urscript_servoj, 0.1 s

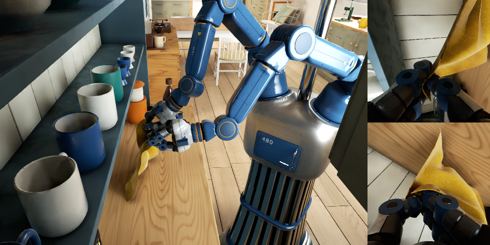R joints 0 37 -13 114 -112 36 16, 536 -345 1075, 48 -48 -73, 35 87 -34, 0, tips 0 -18 113, 17 -3 113, -17 -3 114. L joints -41 72 -27 85 157 48 -159, 638 -211 1134, 70 -69 -18, -13 13 -98, 0, tips 0 2 115, 23 -3 117, -19 -6 118. Torso joints 329. Camera 1069 286 1588, -64 -57 -51, -66 75 1
servoj([-0.0036, 0.6455, -0.2205, 1.9952, -1.9633, 0.6198, 0.2708]) # right
rq_move(255) # right
set_thumb([0.000, -0.018, 0.113]) # right
set_index([0.017, -0.003, 0.113]) # right
set_middle([-0.017, -0.003, 0.114]) # right
servoj([-0.7138, 1.2530, -0.4711, 1.4877, 2.7379, 0.8441, -2.7730]) # left
rq_move(255) # left
set_thumb([0.000, 0.002, 0.115]) # left
set_index([0.023, -0.003, 0.117]) # left
set_middle([-0.019, -0.006, 0.118]) # left
set_torso([0.329])

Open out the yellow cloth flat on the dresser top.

servoj([-0.0500, 0.6738, -0.1809, 2.0341, -1.8782, 0.6480, 0.2981]) # right
set_thumb([0.000, -0.009, 0.108]) # right
set_index([0.015, -0.011, 0.108]) # right
set_middle([-0.015, -0.011, 0.107]) # right
servoj([-0.6837, 1.1842, -0.5040, 1.6252, 2.6459, 0.8786, -2.7486]) # left
set_thumb([0.000, -0.013, 0.103]) # left
set_index([0.016, 0.010, 0.109]) # left
set_middle([-0.016, 0.010, 0.108]) # left
